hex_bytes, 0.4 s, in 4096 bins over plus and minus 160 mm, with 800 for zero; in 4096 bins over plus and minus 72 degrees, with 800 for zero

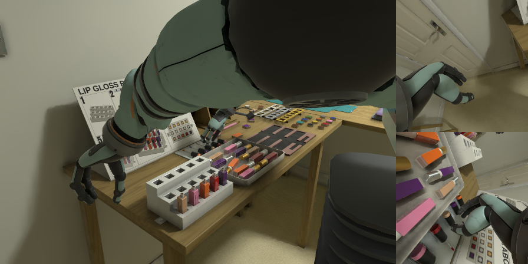R 42 421 976, -28 93 24, -65 0 -76, 26, tips 12 20 104, 18 58 105, 3 59 105. L -160 283 420, 0 100 0, 99 0 -15, 30, tips 13 -18 105, 18 -60 105, 3 -61 105. Base. Camera 466, 0 37 93, 100 0 0

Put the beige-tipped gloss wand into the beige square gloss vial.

80380780E800800800AD7800800800800800800800800800800800800800800800A1D800800800800800800800800800800800800
